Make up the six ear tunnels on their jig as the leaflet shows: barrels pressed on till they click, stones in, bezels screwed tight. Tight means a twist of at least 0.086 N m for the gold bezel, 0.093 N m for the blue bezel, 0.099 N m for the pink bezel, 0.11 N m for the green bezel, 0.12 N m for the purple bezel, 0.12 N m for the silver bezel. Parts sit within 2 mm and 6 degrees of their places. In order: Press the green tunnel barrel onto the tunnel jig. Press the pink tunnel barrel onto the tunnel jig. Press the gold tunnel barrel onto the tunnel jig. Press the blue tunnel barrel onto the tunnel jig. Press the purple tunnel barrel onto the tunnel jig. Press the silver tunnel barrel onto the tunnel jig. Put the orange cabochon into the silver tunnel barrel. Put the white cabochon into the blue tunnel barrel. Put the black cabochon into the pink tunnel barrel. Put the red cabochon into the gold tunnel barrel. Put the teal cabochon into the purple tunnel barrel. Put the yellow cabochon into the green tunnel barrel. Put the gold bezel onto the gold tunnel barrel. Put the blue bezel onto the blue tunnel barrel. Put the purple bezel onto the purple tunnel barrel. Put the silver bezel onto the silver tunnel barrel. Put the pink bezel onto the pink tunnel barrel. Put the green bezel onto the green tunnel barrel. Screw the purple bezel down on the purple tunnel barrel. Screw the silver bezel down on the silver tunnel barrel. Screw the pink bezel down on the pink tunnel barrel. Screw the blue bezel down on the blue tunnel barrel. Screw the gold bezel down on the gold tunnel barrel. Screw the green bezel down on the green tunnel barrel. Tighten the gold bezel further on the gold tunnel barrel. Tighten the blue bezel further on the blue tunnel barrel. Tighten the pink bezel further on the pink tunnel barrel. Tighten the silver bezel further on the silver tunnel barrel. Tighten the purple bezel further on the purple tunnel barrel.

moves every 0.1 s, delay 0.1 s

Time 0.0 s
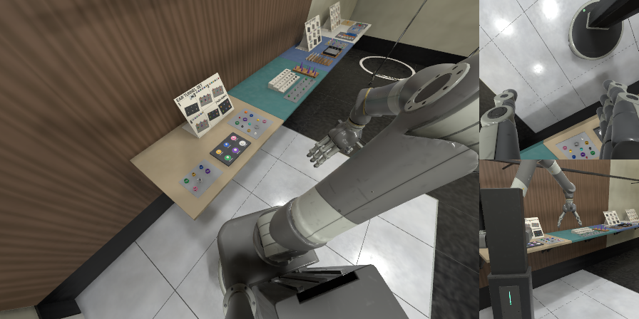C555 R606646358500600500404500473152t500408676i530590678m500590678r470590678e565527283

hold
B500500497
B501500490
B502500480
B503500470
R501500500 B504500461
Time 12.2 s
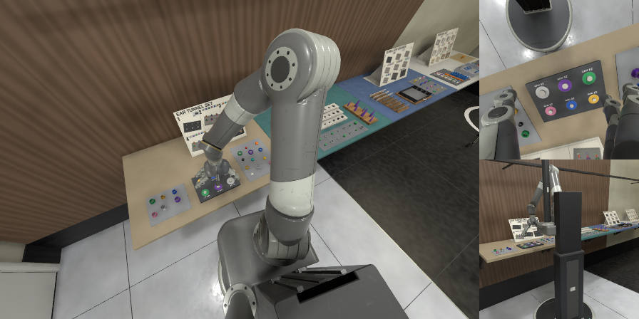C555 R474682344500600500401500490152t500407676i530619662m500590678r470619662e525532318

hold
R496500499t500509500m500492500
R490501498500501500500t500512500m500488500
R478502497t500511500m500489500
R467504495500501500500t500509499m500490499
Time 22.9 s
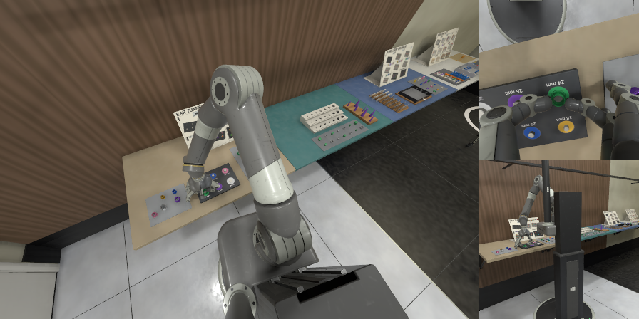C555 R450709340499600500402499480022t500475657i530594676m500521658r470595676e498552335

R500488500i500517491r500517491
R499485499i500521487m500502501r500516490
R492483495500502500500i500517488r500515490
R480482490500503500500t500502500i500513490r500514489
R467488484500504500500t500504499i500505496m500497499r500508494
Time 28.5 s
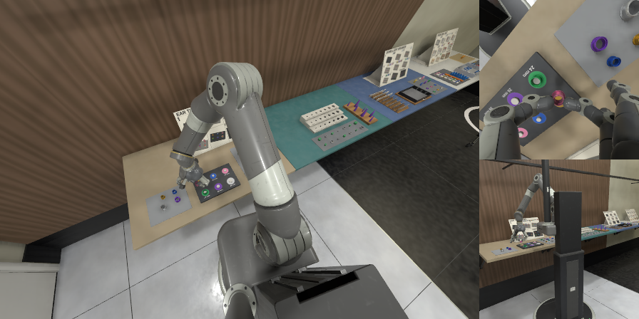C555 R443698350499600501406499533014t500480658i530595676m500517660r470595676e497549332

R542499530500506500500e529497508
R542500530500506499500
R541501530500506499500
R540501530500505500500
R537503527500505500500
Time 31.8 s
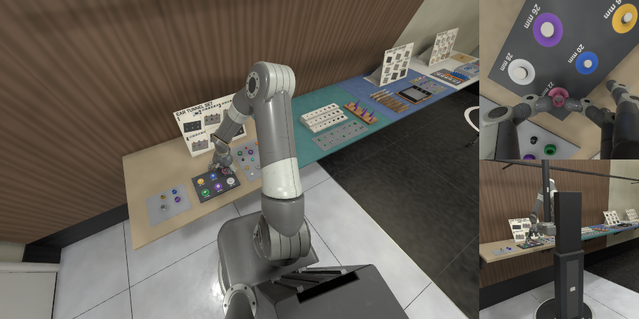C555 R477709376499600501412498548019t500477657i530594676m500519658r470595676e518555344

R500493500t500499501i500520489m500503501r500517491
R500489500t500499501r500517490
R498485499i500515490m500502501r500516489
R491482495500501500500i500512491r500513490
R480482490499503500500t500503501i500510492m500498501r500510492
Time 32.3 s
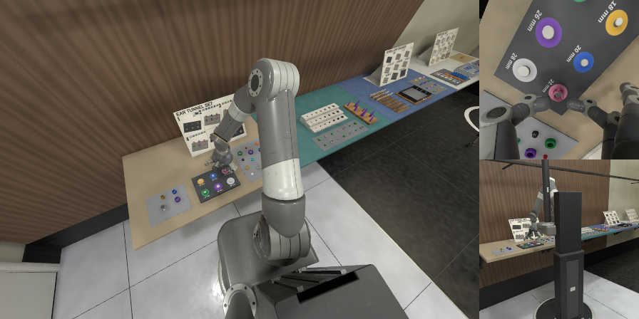C555 R476704376498600501412498548025t500475657i530615665m500523659r470614665e520552341

R467488484499504499500t500503499i500504496m500497499r500504496
R458495480500505499500t500502500i500503498m500497500r500503497
R453498477500505500500t500502499i500501500m500497499r500501500e471502495
R453499477500505501500t500501501i500502499m500500501r500502499
R454500477500505501500t500501499i500498501m500497499r500499501
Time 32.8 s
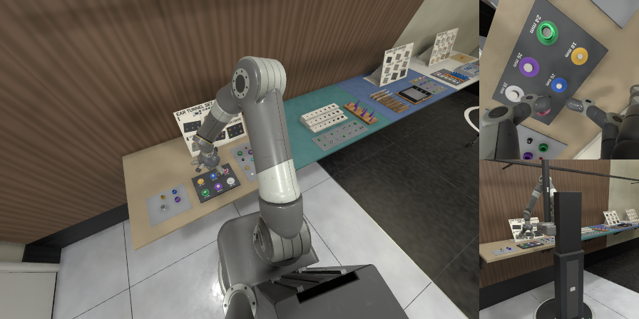C555 R458698367499600501416499555020t500477657i530625657m500520659r470624657e509549336

R454500477500505500500t500500501i500499500m500501500r500500499
R453500477500505500500i500501499m500501500r500500499
R454500477500505501500r500501499
R455499477500505501500
R454499477500505500500
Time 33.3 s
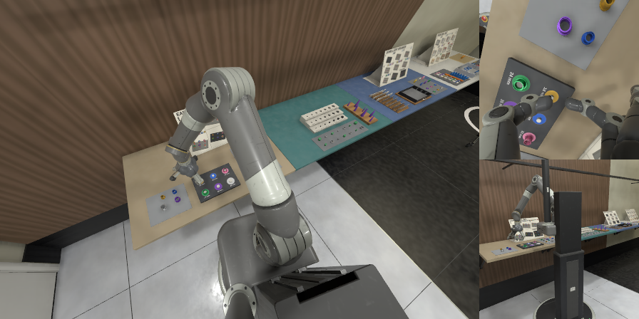C555 R432698354499600501422498563020t500477658i530625656m500520659r470624657e491552332

R454500477500505500500
R454500477500505501500t500500499
R454500477500505501500e474514491
R455501478500505501500
R459506480500505501500
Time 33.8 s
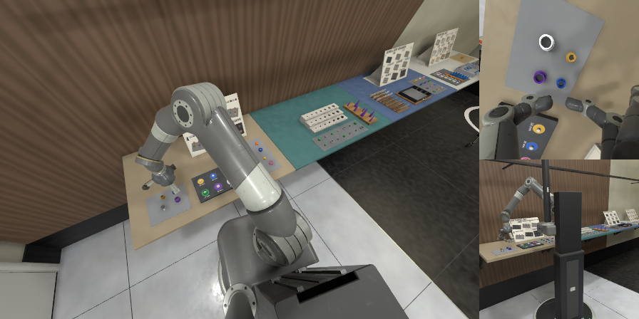C555 R406698341499600501429499571020t500477658i530625657m500521660r470624657e475559326

R466510483500504501500
R480514490
R492515496
R499511500
R501506502
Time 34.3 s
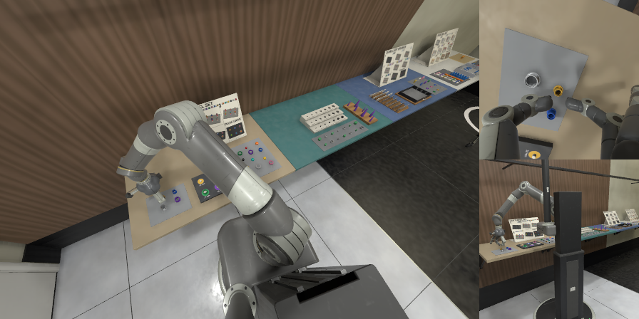C555 R391704334499600501434499575020t500477658i530625657m500521660r470624657e464568322

hold
hold
hold
hold
R500505499
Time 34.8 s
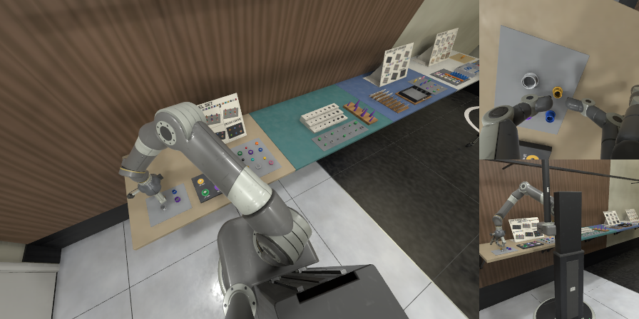C555 R391706334498600501433498575020t500477658i530625657m500521660r470624657e463569323

R501511499501501499500
R501513499
R500511499500500500500t500504500m500496500
R501508500t500505500
Rm500496500
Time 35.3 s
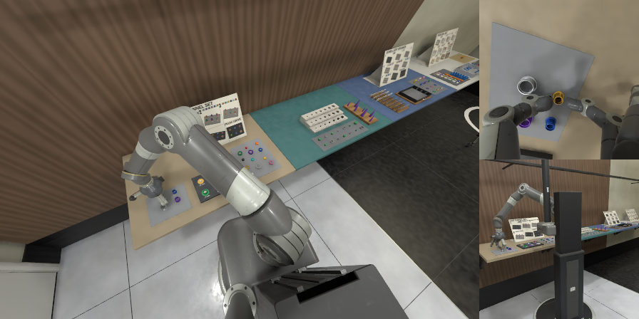C555 R391711334499600501434499575017t500479658i530625657m500519660r470624657e461572322

Rt500504500m500496500
Rt500498500m500500501
R500500500t500500499i500498502m500497499r500499501
Rt500501498i500493506m500496497r500495504
Rr500493506
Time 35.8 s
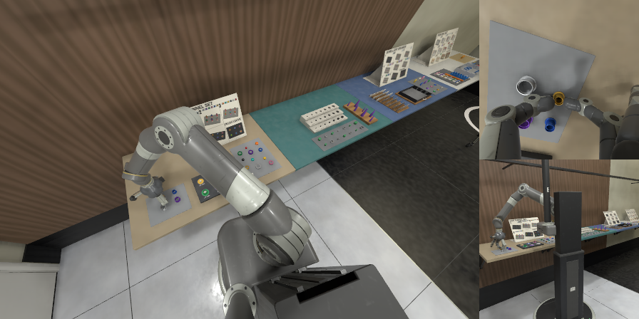C555 R391712334499600501434498575013t500481657i530624657m500517660r470624657e461572323

Rt500503499i500493506m500496498r500493506
R500499500i500493505r500493505
R500495500i500494505r500492506
R502488501i500496503r500492505
R509476504500502500500i500496503m500495499r500494504
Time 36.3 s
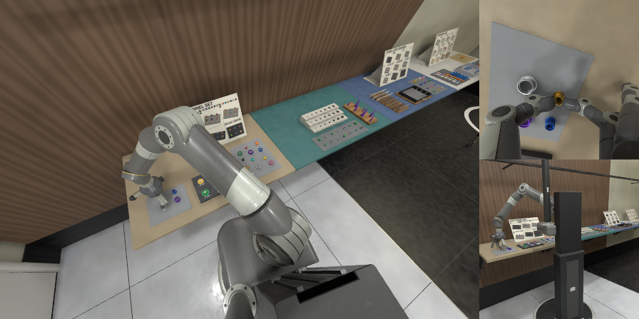C555 R391710334499600501434498575011t500482657i530614666m500516659r470613666e461572322

R517469508500504500500t500503499i500499501r500493505
R530475514500508500500t500504499i500500499m500494498r500493504
R542487520500511500500t500505498i500501499m500493497r500492505
R548495523500512500500r500493504e529482510
R548498523499512499500i500501499m500492496r500493504e528485511
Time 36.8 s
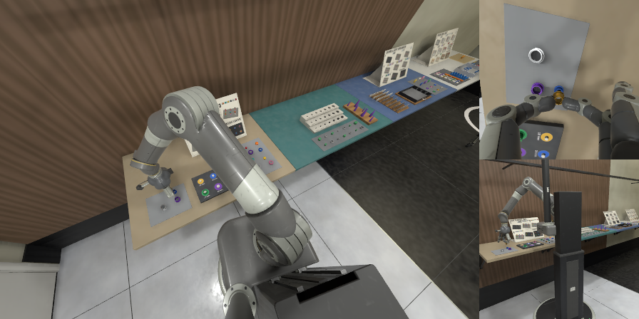C555 R407699341498600502445497583010t500482658i530607671m500515660r470602673e472559323

R548500523499512499500e525487509
R548500523500512499500i500503498
R546501522500511499500
R542503520500511500500
R531509515500508500500r500498500
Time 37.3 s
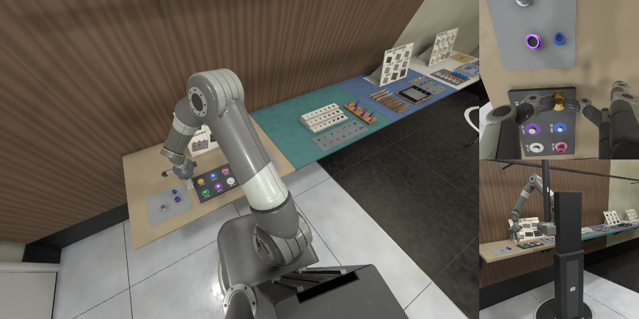C555 R433699354499600502465498594010t500482658i530605672m500515660r470597676e486551327

R520512509500505499500
R511511505
R505509503
R503506501500500500500
R501503500
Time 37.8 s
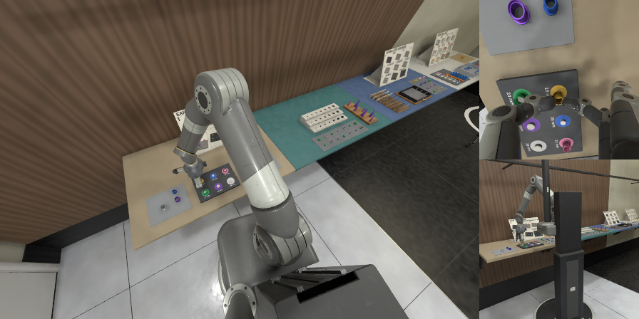C555 R441704358500600502472498596010t500482658i530605672m500515660r470595676e489552330

R501501500
hold
hold
hold
R500502501t500507497m500489495
R500504501t500507496i500503498m500489494
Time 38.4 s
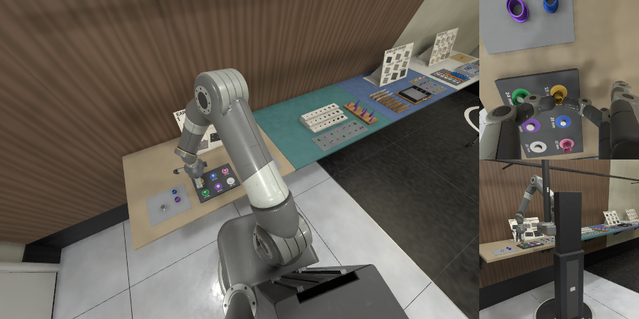C555 R442705358500600502472498596010t500482658i530605672m500515660r470595676e489553331

R500505500t500508496m500488494
R500506500
R500507500
R500509500
R501510500
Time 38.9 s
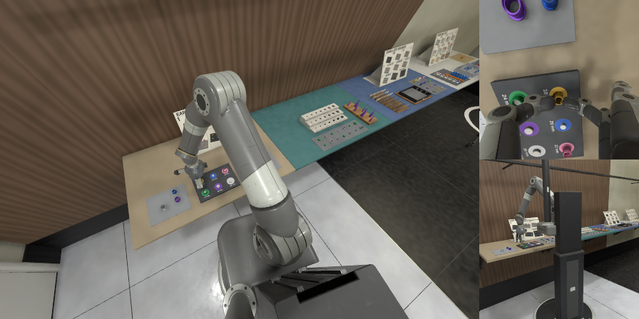C554 R441708358500600502471498596010t500482658i530605672m500516660r470595676e488554332

R501510500
R501509500
hold
hold
R501505501t500504499i500501499m500493498
R501503501t500500501i500501500m500499500
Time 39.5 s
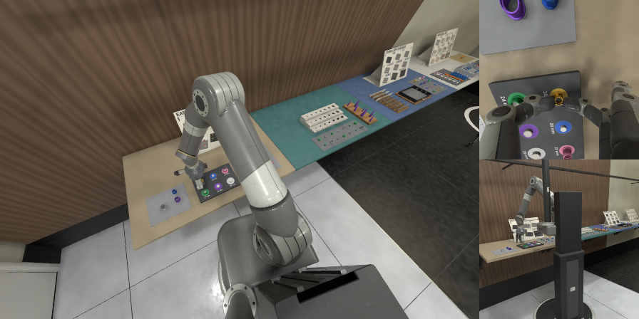C554 R441708358500600502471498596011t500481657i530605672m500516659r470595676e487555332

R501502501t500498500m500501500
R501501501t500497500i500502499m500503500
Rt500496500m500505500
R501500500r500502499
R500496500i500502499r500504498
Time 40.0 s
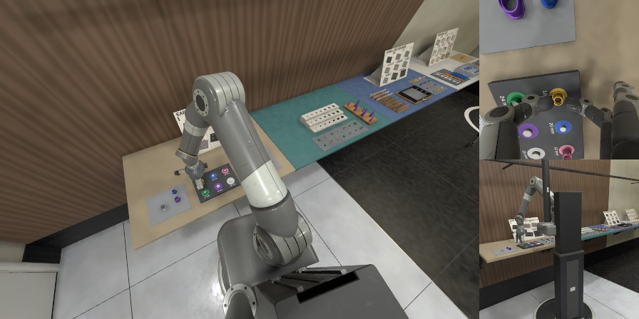C555 R442709358500600502472498596017t500478657i530606672m500519659r470595676e487555332

R500493500i500510493m500502501r500516492
R500489500i500513491r500520488
R499485499t500499501i500509493
R490482495500503500500i500506496r500514490
R478482490500506500500i500505496
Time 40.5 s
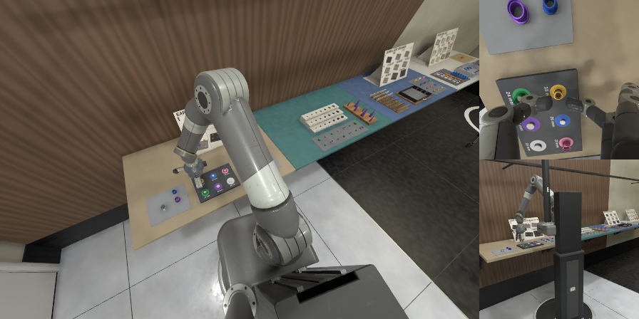C555 R441703357500600502472498596021t500477657i530615665m500521660r470615664e489552330

R465488485500509500500r500507495
R455495480500512500500i500507494r500504497e476507489
R451499479500513500500i500505495e472511489
R453502479500513500500r500501499
R457506481500512501500i500503497
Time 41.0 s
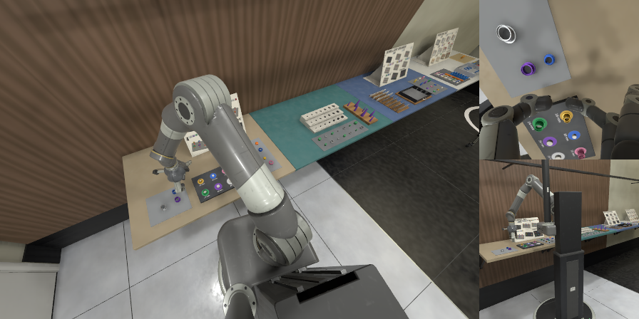C555 R419698348500600502493498600021t500476658i530622659m500521660r470624657e479553323

R463510484500509501500i500505496
R478514491500505500500i500505496r500502498
R491515496500502501500
R499512499500501501500
R503507500
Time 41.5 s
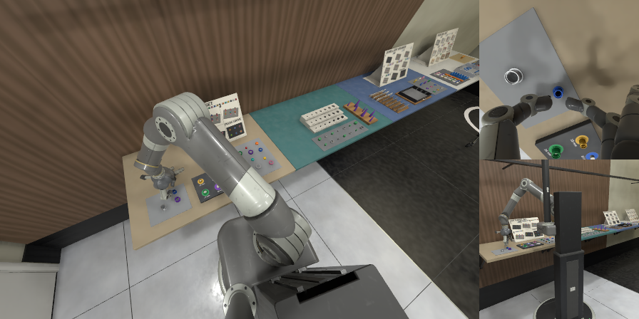C555 R405705342500600502506498600021t500476658i530624658m500521660r470623659e467561319

hold
hold
hold
hold
R500505500
R501510500
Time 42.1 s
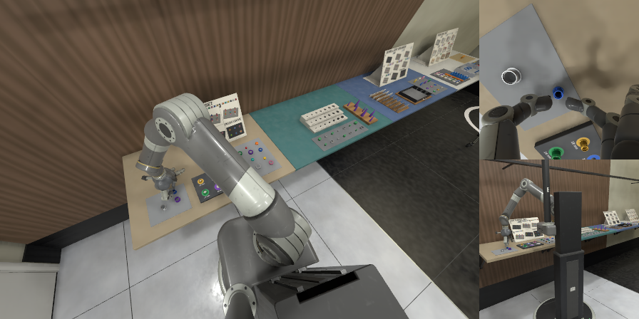C555 R406706342500600502506498600021t500476658i530624658m500521660r470623659e467562320

R501511500
R500510500t500504500i500501499m500496500r500502498
R500507500t500505500m500495500
R500504500t500505500
R500501500t500504500m500495500
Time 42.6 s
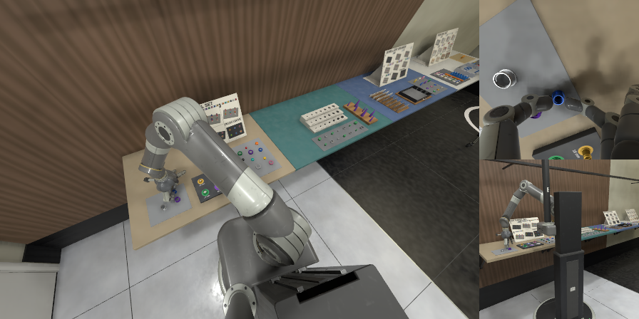C555 R406711342500600502506498600017t500479658i530623659m500518660r470622659e465565321

Rt500499500m500499500
Rt500501499i500500499m500496498r500501499
Rt500501498i500497502m500496497r500498502
Rt500503498i500496503m500495497r500496503
Ri500498502r500496503
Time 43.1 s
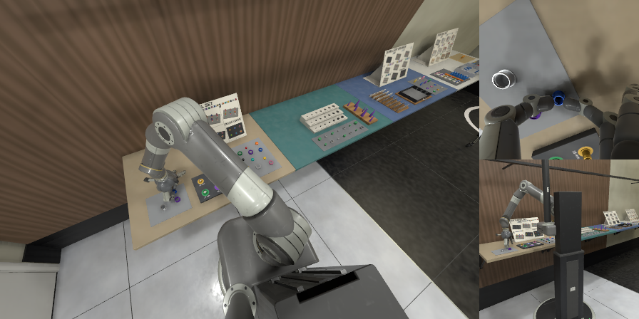C555 R406712342500600502506498600013t500480658i530619662m500516659r470621660e464565321

R500499500i500500499m500496499r500497502
R500496500i500501499
R501490500r500502498
R505479502t500503499i500502499m500495498r500502498
R512471505t500504499i500501499m500494498r500502499
